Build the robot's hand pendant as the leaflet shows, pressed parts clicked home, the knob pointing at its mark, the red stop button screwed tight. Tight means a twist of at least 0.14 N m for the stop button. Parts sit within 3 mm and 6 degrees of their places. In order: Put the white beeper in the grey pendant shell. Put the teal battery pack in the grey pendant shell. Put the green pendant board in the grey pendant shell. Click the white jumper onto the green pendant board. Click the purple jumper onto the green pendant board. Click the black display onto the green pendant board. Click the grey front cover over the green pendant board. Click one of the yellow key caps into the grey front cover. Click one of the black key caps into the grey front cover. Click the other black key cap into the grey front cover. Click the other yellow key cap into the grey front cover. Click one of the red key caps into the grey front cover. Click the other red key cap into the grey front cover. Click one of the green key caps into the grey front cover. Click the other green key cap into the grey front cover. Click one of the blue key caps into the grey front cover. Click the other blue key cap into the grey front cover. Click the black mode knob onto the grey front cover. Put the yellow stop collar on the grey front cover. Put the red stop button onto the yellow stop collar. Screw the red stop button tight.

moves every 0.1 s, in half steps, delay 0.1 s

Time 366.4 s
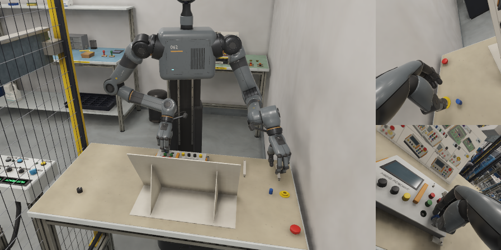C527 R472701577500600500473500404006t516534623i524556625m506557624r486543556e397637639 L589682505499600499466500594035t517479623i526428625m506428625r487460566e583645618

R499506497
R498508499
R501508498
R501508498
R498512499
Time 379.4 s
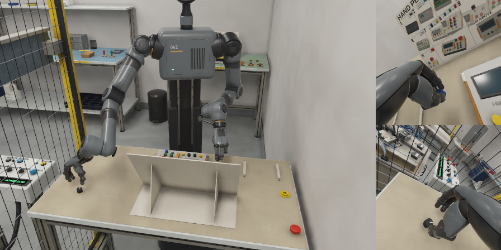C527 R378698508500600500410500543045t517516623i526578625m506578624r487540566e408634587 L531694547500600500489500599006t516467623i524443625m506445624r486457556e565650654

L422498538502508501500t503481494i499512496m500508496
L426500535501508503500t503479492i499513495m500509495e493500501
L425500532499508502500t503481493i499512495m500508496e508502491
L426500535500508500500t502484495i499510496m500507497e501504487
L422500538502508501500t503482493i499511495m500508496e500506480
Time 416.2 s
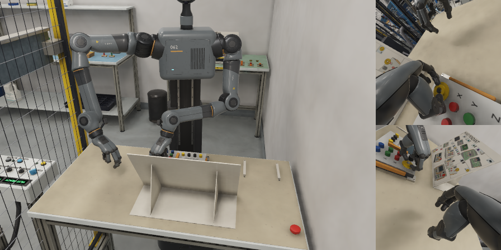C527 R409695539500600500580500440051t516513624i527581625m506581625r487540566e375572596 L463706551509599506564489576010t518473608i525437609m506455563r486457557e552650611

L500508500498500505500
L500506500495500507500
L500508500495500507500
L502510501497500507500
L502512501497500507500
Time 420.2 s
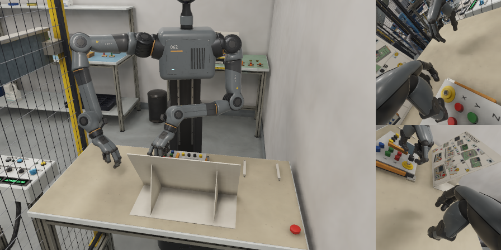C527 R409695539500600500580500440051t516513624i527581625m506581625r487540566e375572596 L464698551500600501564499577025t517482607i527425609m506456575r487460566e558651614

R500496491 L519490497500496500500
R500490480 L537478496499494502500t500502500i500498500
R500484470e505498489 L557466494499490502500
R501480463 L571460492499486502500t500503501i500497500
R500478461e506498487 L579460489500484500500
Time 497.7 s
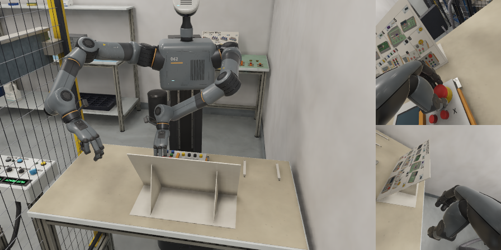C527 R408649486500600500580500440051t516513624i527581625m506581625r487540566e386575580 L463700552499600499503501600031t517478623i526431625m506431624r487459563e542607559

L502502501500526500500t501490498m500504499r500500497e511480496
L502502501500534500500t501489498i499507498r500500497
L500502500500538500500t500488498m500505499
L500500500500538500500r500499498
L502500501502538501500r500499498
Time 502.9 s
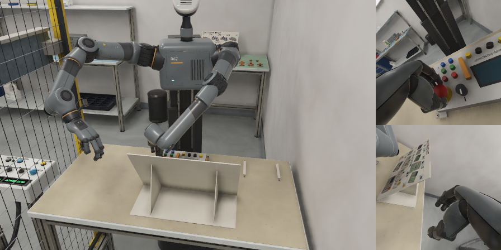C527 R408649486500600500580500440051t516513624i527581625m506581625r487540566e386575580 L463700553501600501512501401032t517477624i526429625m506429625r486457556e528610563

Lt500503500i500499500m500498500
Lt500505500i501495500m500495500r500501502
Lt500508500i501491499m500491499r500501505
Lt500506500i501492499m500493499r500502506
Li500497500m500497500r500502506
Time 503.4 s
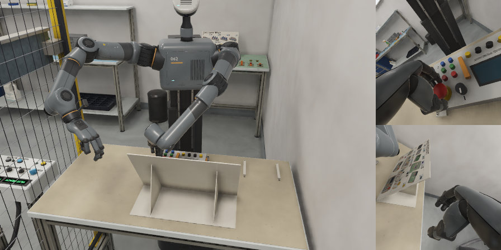C527 R408649486500600500580500440051t516513624i527581625m506581625r487540566e386575580 L463700552501600501512501401044t517483624i526423625m506422625r487458558e528610563

Lr500501505
Lm500501500r500500504
hold
L500498500500492500500e514510497
L502498501500484500500
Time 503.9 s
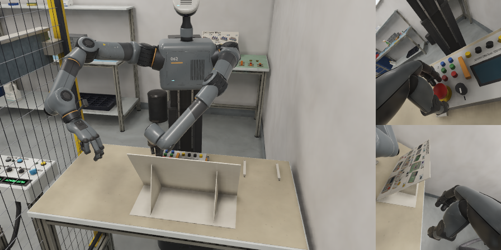C527 R408649486500600500580500440051t516513624i527581625m506581625r487540566e386575580 L463700553501600501512501401050t517486624i527419625m506420625r487460566e528610563

L502496501500474500500
L501494503500466500500
L499494502500462500500
L499496502500462500500
L501498503499462502500
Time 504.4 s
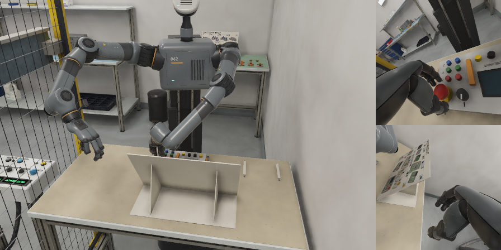C527 R408649486500600500580500440051t516513624i527581625m506581625r487540566e386575580 L463699553501600501537500407050t517487624i527419625m506420625r487460567e537609560

L501498503501462503500e544500493
L500498500502462501500
L500500500500462500500
L502500501500464500500
L502500501500464500500
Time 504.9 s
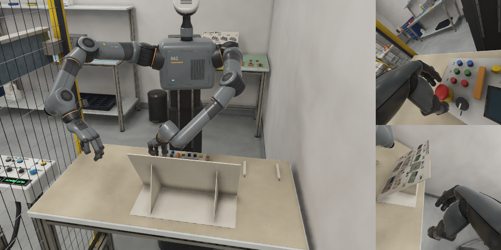C527 R408649486500600500580500440051t516513624i527581625m506581625r487540566e386575580 L463699553500600501568500427050t517487624i527419625m506420625r487460567e548608559

L500500500500462500500
L501500503500462500500
L501500503499464502500
L500500500499464502500
L501500498500462500500
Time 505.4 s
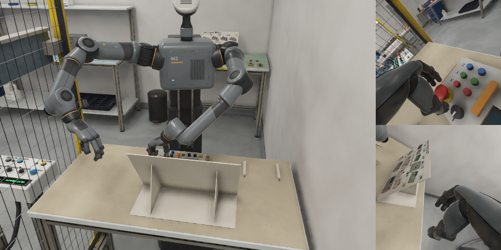C527 R408649486500600500580500440051t516513624i527581625m506581625r487540566e386575580 L463699553500600501589500454050t517487624i527419625m506420625r487460567e555604558

L500500500500462500500
L501498503500462500500
L501498503500462500500
L500500500500464500500
L500500500500464500500
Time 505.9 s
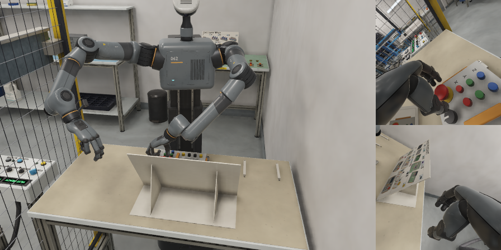C527 R408649486500600500580500440051t516513624i527581625m506581625r487540566e386575580 L463698552500600501599500489050t517487624i527419625m506420625r487460567e557597557

L499500502500462500500
L499500502500462500500
L499500502500464500500
L499500502500464500500
L499500502500462500500e457466508
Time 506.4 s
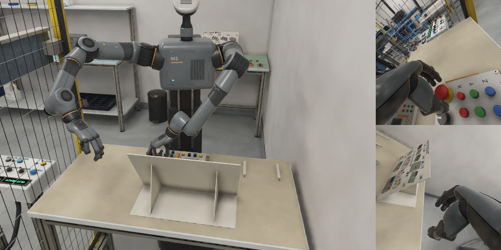C527 R408649486500600500580500440051t516513624i527581625m506581625r487540566e386575580 L463699552499600501597500524050t517487624i527419625m506420625r487460567e548585557

L499498502498462499500e466476507
L500498500498462499500e476488505
L500500500498464499500e486498503
L499502502498464499500e494510499
L499500502500462500500e503518497
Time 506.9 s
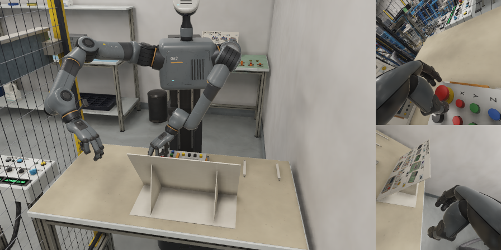C527 R408649486500600500580500440051t516513624i527581625m506581625r487540566e386575580 L463698552499600501583500557050t517487624i527419625m506420625r487460567e540580558

L499500502500462500500e511526496
L501500503498464499500e515538496
L499498502498464499500e520546494
L498498499500462500500e521552496
L499500497500462500500e518560499
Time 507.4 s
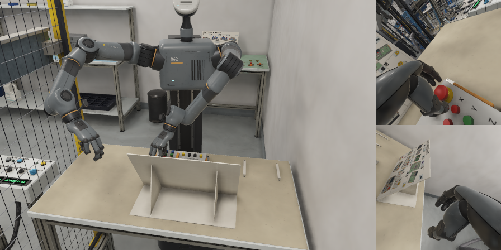C527 R408649486500600500580500440051t516513624i527581625m506581625r487540566e386575580 L463698552499600500558500582050t517487624i527419625m506420625r487460567e543588557

L500502500500462500500e510554502
L498500499498462499500
L497504501498464499500
L499506502500464500500
L501506503500464500500
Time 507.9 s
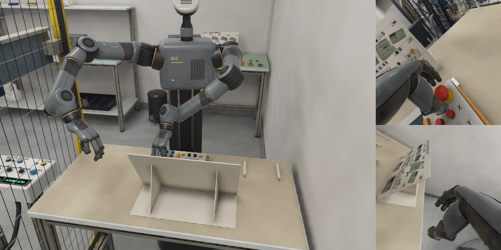C527 R408649486500600500580500440051t516513624i527581625m506581625r487540566e386575580 L463699551499600500526500597050t517487624i527419625m506420625r487460567e544600558

L499504502498470499500e480518506
L500502500498478499500
L500500500500488500500
hold
L500500500
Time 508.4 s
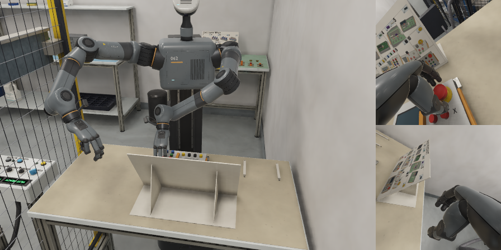C527 R408649486500600500580500440051t516513624i527581625m506581625r487540566e386574580 L463700552499600500502500600050t517487624i527419625m506420625r487460567e541605559

hold
Lt500497500i500503500m500503500
Lt500495500i500505500m500505500
Li500505500m500505500
Lt500495500i499506500m500505500
Lt500496500i499507500m500505500
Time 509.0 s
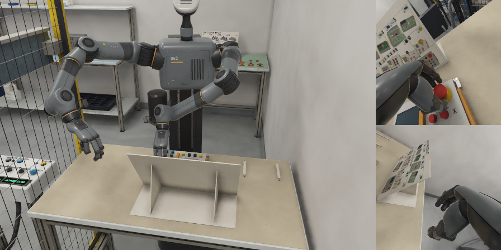C527 R408649486500600500580500440051t516513624i527581625m506581625r487540566e386574580 L463700552499600500502500600041t517482624i526424625m506425625r487460567e541605559

Lt500496500i499507500m500505500
Lt500496500i499507500m500505500
Lt500495500i500502499m500505500
Lt500496499i500504499m500501499
Lt501491498i500506498m500502498r500500498
Lt501489497i499507498m500504498r500500497
Lt501490498r500500497
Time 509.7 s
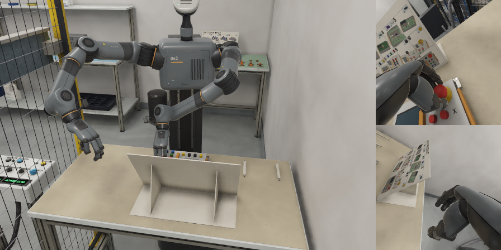C527 R408649486500600500580500440051t516513624i527581625m506581625r487540566e386574580 L463700552499600500502500600031t517478624i526431625m506430624r487460566e541605559

Lt501489498i499507499m500505499r500500497
L500500500r500500497
L500500500500502500500r500500497
L500502500500508500500
L500502500500516500500r500500497
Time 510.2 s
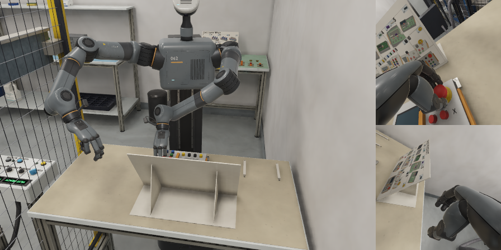C527 R408649486500600500580500440051t516513624i527581625m506581625r487540566e386574580 L463700552499600500502500600030t516478623i525432625m506431624r487460561e541605559

L502500501500526500500t501488498i499507498
L503500499500534500500t501487498i499508498r500499498e518476493
L503500499500538500500
L502500501500538500500r500499499
L502500501500538500500e532496497
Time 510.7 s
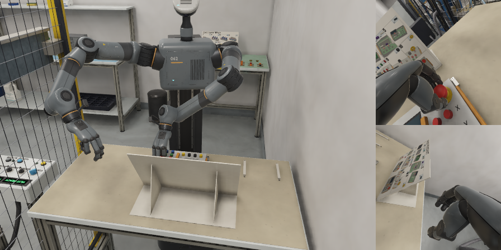C527 R408649486500600500580500440051t516513624i527581625m506581625r487540566e386575580 L463700551499600500527500596030t517478624i525432625m506431624r487459558e544601558

L503500499502538501500
L503500499502538501500r500499499
L503502499499538502500
L500502500499538502500
L500502500500538500500
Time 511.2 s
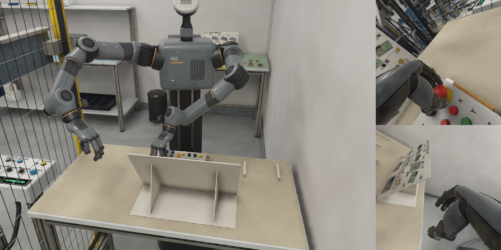C527 R408649486500600500580500440051t516513624i527581625m506581625r487540566e386575580 L463700552499600500559500581030t517478624i525432625m506431624r486458556e551598557

L502502501500538500500
L503502499500538500500
L501502498500538500500
L501502498500538500500
L501502498500538500500e498488499
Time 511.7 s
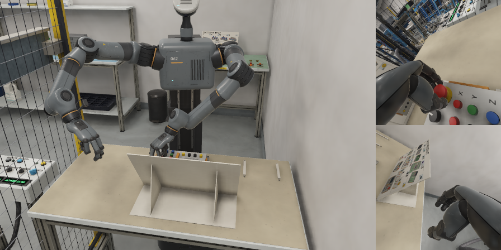C527 R408649486500600500580500440051t516513624i527581625m506581625r487540566e386575580 L463700552499600500584501555030t517478624i525432625m506431624r486457556e554595557

L501502498502538501500
L501502498502538501500
L501502498500538500500
L501502498500538500500
L501502498500536500500
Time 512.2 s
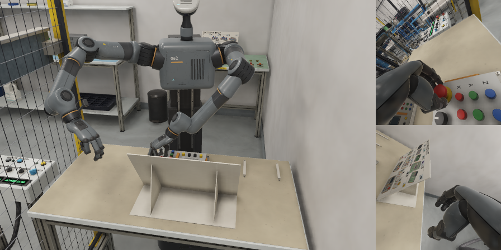C527 R408649486500600500580500440051t516513624i527581625m506581625r487540566e386574580 L462700552499600501598500522030t517478624i525432625m506431624r486457556e554592557

L500502496500536500500
L502502496500538500500
L502502496500538500500
L500502496500538500500e488510501
L499502497500538500500
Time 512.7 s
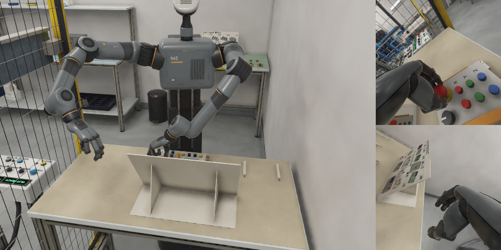C527 R408649486500600500580500440051t516513624i527581625m506581625r487540566e386574580 L463700553500600501599501487030t517478624i525431625m506431624r486457556e552592557

L501502498500538500500
L502502496500538500500
L500504496500538500500
L499502497500536500500
L502502496500536500500
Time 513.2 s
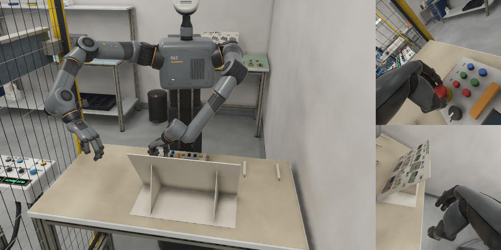C527 R408649486500600500580500440051t516513624i527581625m506581625r487540566e386574580 L463700553500600501588501452030t517477624i525431625m506430624r486457556e547594557

L500504496500538500500
L499502497500538500500
L499502497500538500500
L497502497500538500500e475526507
L497502497500538500500
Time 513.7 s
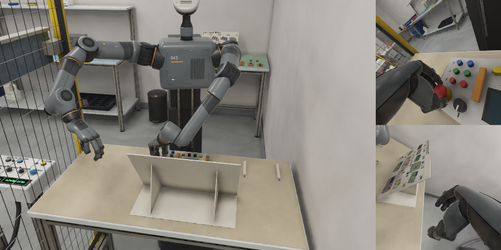C527 R408649486500600500580500440051t516513624i527581625m506581625r487540566e386574580 L463700553500600501566501425030t517477624i526431625m506430624r486457556e540597558

L497502497500538500500
L497504497498536499500
L497502497498536499500e473526512
L499502497500538500500e477534514
L499502497500536500500e478534516
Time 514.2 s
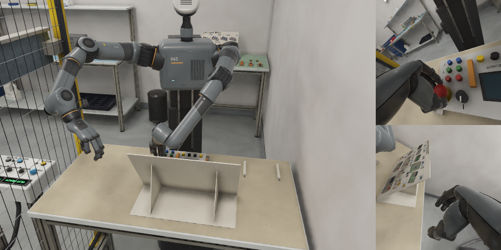C527 R408649486500600500580500440051t516513624i527581625m506581625r487540566e386575580 L463700553501600501536501407030t517477624i526431625m506430624r486457556e533603560

L499502497500530500500
L500502496500522500500e486522511
hold
hold
L499502497497500501500
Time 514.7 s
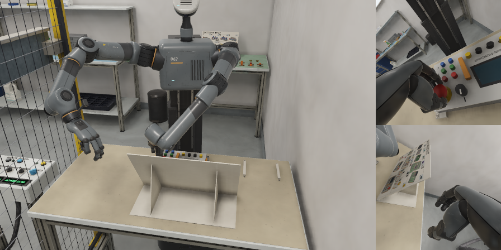C527 R408649486500600500580500440051t516513624i527581625m506581625r487540566e386575580 L464700553501600501512501401030t517477624i526431625m506430624r486457556e528609563

hold
hold
L497500497
Lt500492498i500507499e500510504
Lt500497500i500502500m500502500
